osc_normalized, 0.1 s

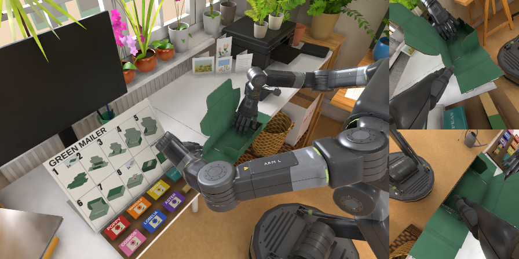R 464 -125 779, 3 -49 -87, -4 87 -49, 30, tips 56 104 74, 27 143 97, 4 153 102, -18 145 97, -40 123 85. L 527 271 756, -1 7 -100, -20 98 7, 29, tips 56 -104 74, 26 -143 97, 4 -153 102, -18 -145 97, -40 -123 85. Base. Camera 52 760 1609, 48 -54 -69, -76 -65 -2

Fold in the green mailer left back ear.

[0.000, 0.000, 0.000, 0.000, 0.000, 0.000, 0.70, 0.000, 0.000, 0.000, 0.000, 0.000, 0.000, 0.000, 0.000, 0.000, 0.000, 0.000, 0.000, 0.000, 0.000, 0.000, -0.012, -0.001, -0.003, -0.006, -0.004, -0.013, 0.39, 0.000, 0.000, 0.000, 0.000, 0.000, 0.000, 0.000, 0.000, 0.000, 0.000, 0.000, 0.000, 0.000, 0.000, 0.000, 0.000, 0.000, 0.000]
